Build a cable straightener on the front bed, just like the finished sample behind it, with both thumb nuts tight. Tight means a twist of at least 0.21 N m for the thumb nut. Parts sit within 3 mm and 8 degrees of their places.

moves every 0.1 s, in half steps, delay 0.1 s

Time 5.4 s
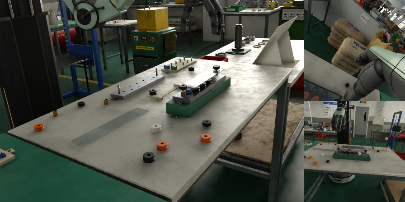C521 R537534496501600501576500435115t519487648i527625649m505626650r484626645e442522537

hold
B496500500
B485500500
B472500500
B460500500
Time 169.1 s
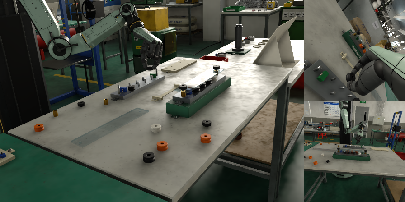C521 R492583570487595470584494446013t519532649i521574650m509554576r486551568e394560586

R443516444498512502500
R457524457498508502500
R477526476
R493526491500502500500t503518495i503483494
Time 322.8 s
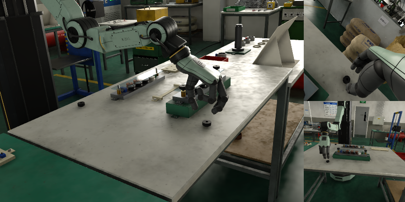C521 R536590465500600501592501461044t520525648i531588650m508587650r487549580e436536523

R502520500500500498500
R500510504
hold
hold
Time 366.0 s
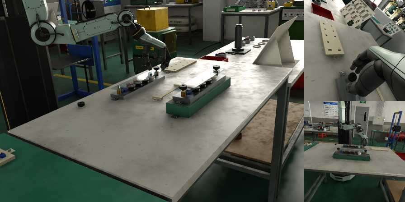C521 R499590594500600500598500519040t519526649i531585650m508586650r487548580e386540567

R500500500502446500500
R500498500500444500500
R500500500500442500500
R500500500500438502500
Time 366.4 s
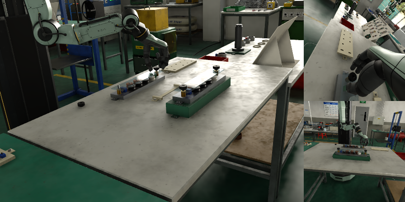C521 R499590594500600500582499558040t519526649i531585650m508586650r487548580e391539566

R500500500500432502500
R502500500500426502500
R500500498500422502500
R500500498500420502500
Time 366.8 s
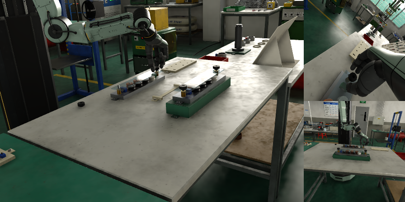C521 R498590594501600500542500591040t519526649i531585650m508586650r487548580e404537565

R500500500498420502500
R500498500498420502500
R500498500498422502500
R500500500498438502500
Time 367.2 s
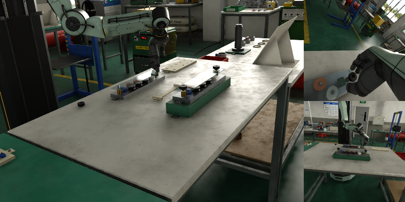C521 R498590594501600500481500598040t519526649i531585650m508586650r487548580e423530565

R500500500498458502500
R500498500498478502500
hold
hold
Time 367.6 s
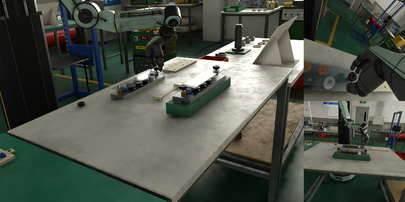C521 R498590594500600500449500586040t519526649i531585650m508586650r487548580e433524567

hold
Rt500503500i500498500m500497500
Rt500506500i500495500m500494500
Ri500495500
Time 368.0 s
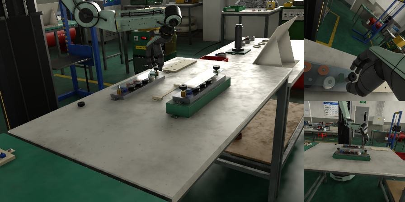C521 R498590594500600500449500586037t519528649i531584650m508584650r487548580e433524567

Rt500505500i500495500m500494500
Rt500505500i500495500m500494500
Rt500505500i500495500m500494500
Rt500505500i500494500m500494500
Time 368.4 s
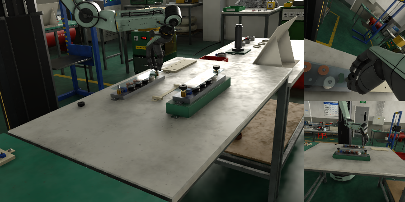C521 R498590594500600500449500586023t519534649i531578650m508576650r487548580e433524567

Rt500500499i500494500m500499500
Rt500499500i500497500
Rt501507498i499498499m500496498r500500499
R500500498500502500500t501512497i499497498m500494497r500500497
R500500500500514500500r500500496
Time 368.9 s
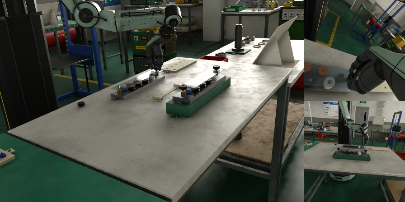C521 R498590594500600500449500586020t519535649i531574650m508575650r487548580e433524567

R498500500500530500500t501510498i499496499
R498498500500548500500r500500496
R498500500500560500500
R500500500502564500500t502511497i499495498m500494498r500500497
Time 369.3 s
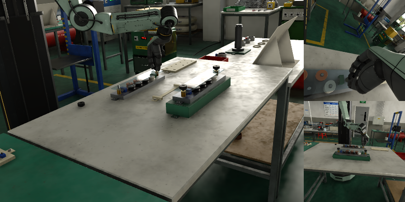C521 R498590594499600499469500595018t519536649i531574650m508574650r487548575e427528566

R500500500502564500500t502512497m500493498r500501497
R500500500500564498500t502514496i499494498r500501497
R500500500500564498500r500501497
R500500500500566498500r500501497
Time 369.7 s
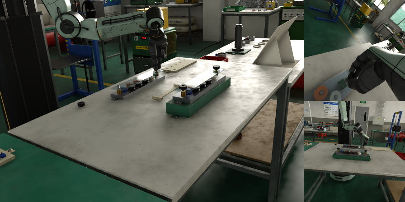C521 R498590594499600500518500598018t519537649i531574650m508574650r487549571e413534565

R500500500500564498500
R500500500500564498500
R500500500500564500500r499502499
R500500500500562500500
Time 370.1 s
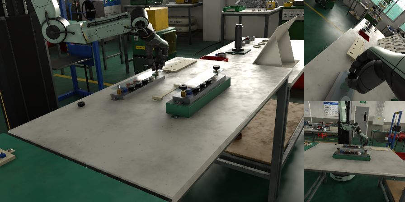C521 R499590594499600500564500577018t519537648i531574650m508574650r487550568e398538566

R500500500500558498500
R500500500500556498500
R500500500500554498500
R500500500500554500500
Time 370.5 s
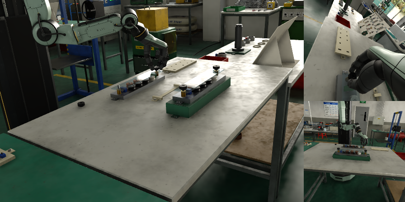C521 R499590594500600501591500540018t519537648i531574650m508574650r486552567e388539567

R502498500500554500500
R500500500500554500500
R500500500500554500500
R502498500500556500500
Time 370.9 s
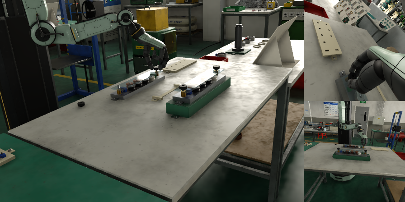C521 R499590594500600501600500499017t519537648i531574650m508574650r486552567e385540567

R502500500500558500500
R502500500500560500500
R500498500500562500500
R502498500498564502500
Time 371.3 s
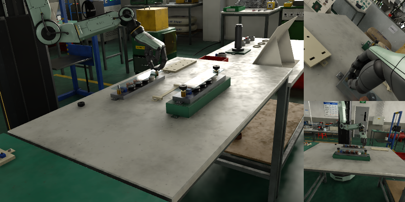C521 R499590594501600501590500456017t519537648i531574650m508573650r486552567e390539570

R502500500498564502500
R502500500500564502500
R502500500500566502500
R502500498500566502500
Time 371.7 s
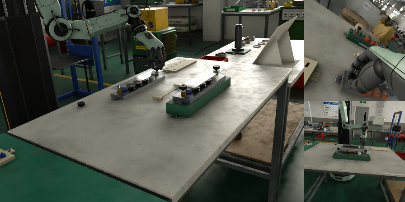C521 R499590593502600501558500419017t519536648i531573650m508573650r486552567e400537576

R502500500500564502500
R502500500500564502500
R500500498500554502500
R500498498500542502500t504514497
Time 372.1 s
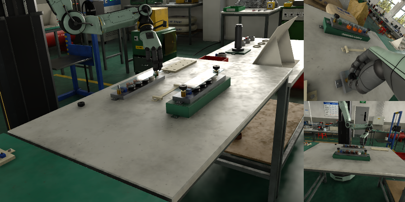C521 R499590593502600500512500401017t518536648i531573650m508573650r486552567e414532584

R500498498500524504500
hold
R500500498502502502500
hold
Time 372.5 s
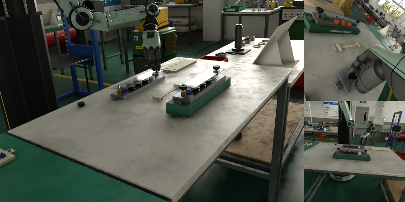C521 R499590593501600499492499400018t519536649i531573650m508573650r486552567e420529586

Rt503512497i499495499
Rt501506499i500498500m500498499
Rt499500500i500500499m500501500
Rt500499500i500501500
Rm500501500
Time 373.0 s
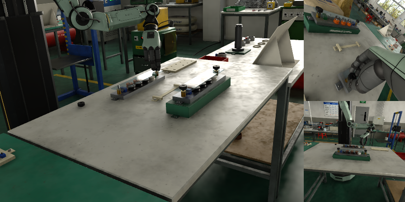C521 R499590593501600500491500400019t519535649i531574650m508574650r486552567e420529586

Rt500499500i500501500m500501500
R500502500t500499500i500502500m500502500
Rt501495500i500506500m500507500r500499502
Rt501492499i500509500m500511499r500498506
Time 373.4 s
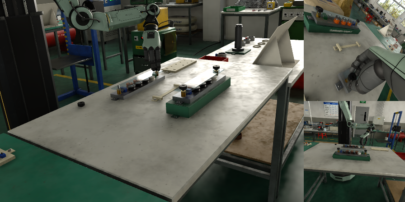C521 R499590593501600500491500400023t518533649i531576650m508576650r486552567e420529586

Ri500508500
Rt500497500m500505500r501499507
Rr501499506
Rr501499505
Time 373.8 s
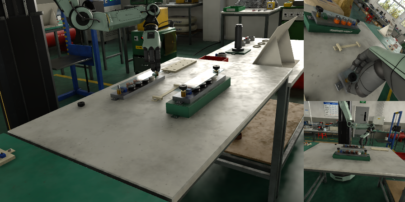C521 R499590593501600500491500400040t519526649i531585650m508586650r486550575e420529586

Rr500499503
hold
R500500500500488500500r500500501
R500500500500470500500
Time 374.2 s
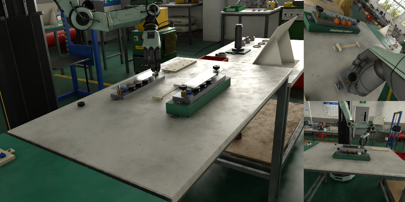C521 R499590593501600500493500400040t519526649i531585650m508586650r487548579e420529586

R500498500500448500500
R498498500500430498500
R498500500500422498500
R498500498500420498500
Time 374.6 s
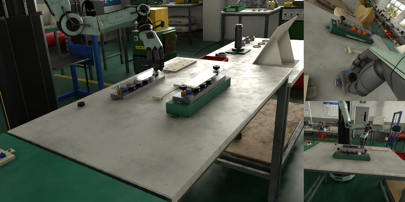C521 R499590593500600500536500407040t519526649i531585650m508586650r487549579e410534582

R500500498500422498500
R500500500500424498500
R500500500502428500500
R498500500502434498500
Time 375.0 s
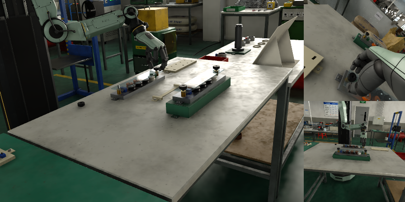C521 R499590594500600500582500443040t519526649i531585650m508586650r487549579e395538573

R498500500502438498500
R500500500502442498500
R502500500502444498500
R500500500500446500500
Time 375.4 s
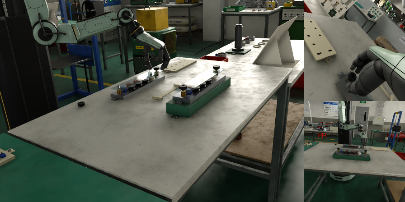C521 R499590594500600500599500487040t519526649i531585650m508586650r487549579e387540568

R500500500500448500500
R500500500502448500500
R500500500502448500500
R500500500502446500500
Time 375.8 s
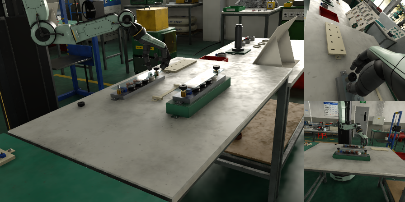C521 R499590594500600500596500528040t519526649i531585650m508586650r487549579e386540567

R500500500500446500500
R502500498500444500500
R502500500500440502500
R500500500500436502500
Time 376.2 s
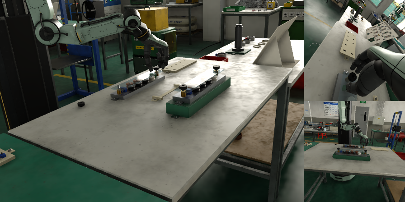C521 R499590594500600500575500566040t519526649i531585650m508586650r487549579e392539566

R500500500500430502500
R500500498500424502500
R500500498500420502500
R500500500500420502500
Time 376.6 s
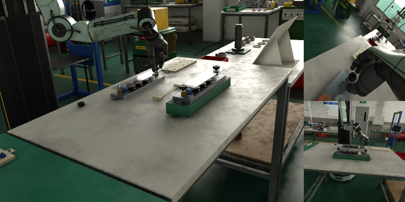C521 R498590594500600500529500596040t519526649i531585650m508586650r487549579e406536565

R502498500500420502500
R500498500498418502500
R500498502498428502500
R500498500498446502500
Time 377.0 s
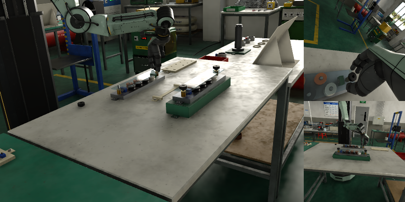C521 R498590594501600500468500595040t519526649i531585650m508586650r487549579e425529565

R498498500498466502500
R498500500498486502500
hold
R500498500500500500500
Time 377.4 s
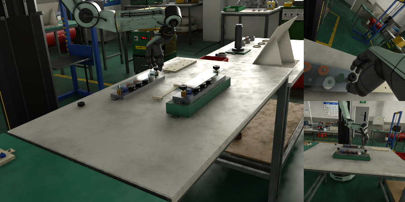C521 R498590594500600500448500586040t519526649i531585650m508586650r487549579e433524567

hold
hold
Rt500505500i500497500m500496500
Rt500506500i500495500m500495500
Rt500506500m500495500
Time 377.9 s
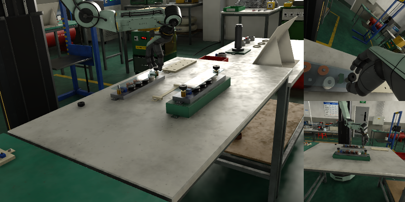C521 R498590594500600500448500586036t519529649i531583650m508584650r487549579e433524567

Rt500506500i500495500m500495500
Rt500505500i500495500m500495500
Rt500505500i500495500m500495500
R500500500t500500499i500495500m500495500
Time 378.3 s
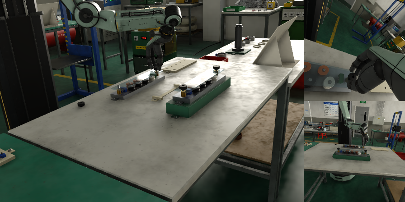C521 R498590594500600500448500586023t519534649i531577650m508578650r487549579e433524567

Ri500495500m500495500
Ri499500500m500495500
Rt500503499i499498499m500499499
Rt501509499i499497499m500498499r500500499
Rt501511498i499495499m500497498r500500496
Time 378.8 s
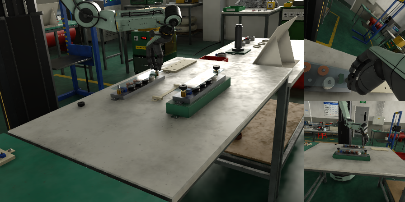C521 R498590594500600500448500586021t519533648i531575650m508573650r487549579e433524567

hold
Ri499494498m500496498r500500496
R500500500500508500500r500500497
R500500498500520500500r500500497
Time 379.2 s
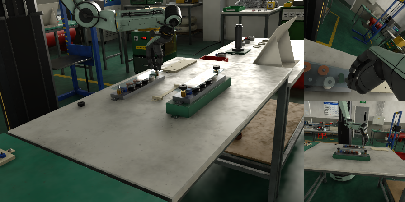C521 R498590594500600500448500586019t519536649i531574650m508573650r487549575e433524567

R500500498500536500500r500500497
R500500500500554500500r500501497
R500500500500562500500t502510497m499495498r500501497
R500500500500564500500t502512497i499493498r500501497
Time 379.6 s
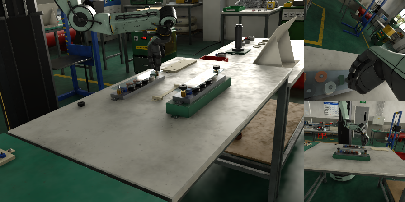C521 R498590594499600500474500596019t519536648i531574650m508573650r487549571e426528565

R500500500500566498500t502513497m500494498
R500500500502564498500m500494498r499501498
R500500498502564498500r499502499
R500500500500564498500
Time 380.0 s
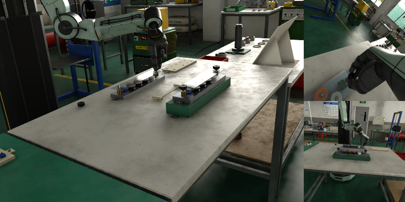C521 R498590594499600500524500597018t519536648i531574650m508573650r487550568e411535565

R500502500500564500500
R500502500500564500500
R500502500500562498500
R498502500500560498500
